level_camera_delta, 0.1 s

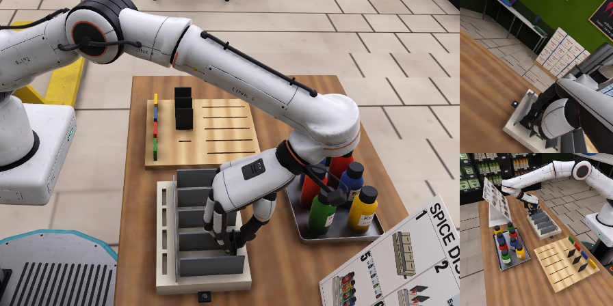R 53 712 579, -6 100 -1, -99 -6 -16, 0, tips 21 56 176, 33 77 178, 9 76 178, -14 61 79, -31 60 72. Base. Camera 1644, 4 65 76, 100 -6 0

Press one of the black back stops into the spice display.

R499498500t501514495i499494498m500493497r499500500l501500500
